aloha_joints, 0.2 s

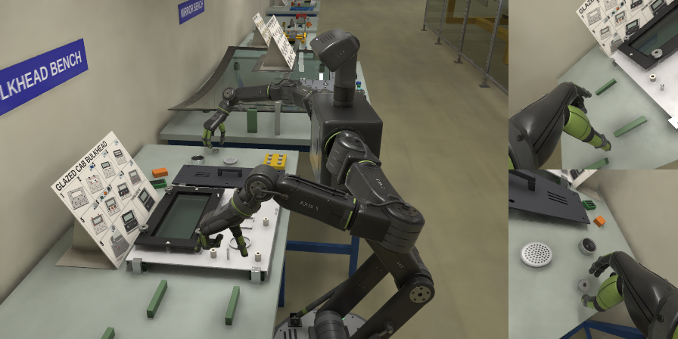R joints 68 76 -78 53 127 -64 -72, 463 -581 45, 0 0 -100, 80 60 0, 45, tips 15 16 125, 23 77 126, 6 77 125, -10 40 66, -21 39 60. L joints 106 102 -91 117 91 -68 6, 375 441 195, 0 -1 -100, -98 18 0, 69, tips 15 11 123, 15 -103 125, 6 -43 74, -10 -40 66, -22 -39 60. Torso joints 428. Base. Camera 291 1362 846, 0 -90 -43, -100 1 -1
[1.857, 1.778, -1.587, 2.043, 1.583, -1.184, 0.104, 0.72, 0.015, 0.011, 0.123, 0.015, -0.103, 0.125, 0.006, -0.043, 0.074, -0.010, -0.040, 0.066, -0.022, -0.039, 0.060, 1.187, 1.321, -1.355, 0.922, 2.216, -1.120, -1.255, 0.47, 0.015, 0.016, 0.125, 0.023, 0.077, 0.126, 0.006, 0.077, 0.125, -0.010, 0.040, 0.066, -0.021, 0.039, 0.060, 0.428, 0.000, 0.000, 0.000]

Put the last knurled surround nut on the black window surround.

[1.857, 1.778, -1.587, 2.043, 1.583, -1.184, 0.104, 0.72, 0.016, 0.010, 0.123, 0.015, -0.105, 0.125, 0.006, -0.043, 0.075, -0.010, -0.040, 0.067, -0.022, -0.039, 0.060, 1.179, 1.319, -1.354, 0.920, 2.220, -1.113, -1.261, 0.47, 0.015, 0.016, 0.125, 0.023, 0.077, 0.126, 0.006, 0.076, 0.125, -0.010, 0.040, 0.065, -0.021, 0.039, 0.059, 0.428, 0.000, 0.000, -0.001]
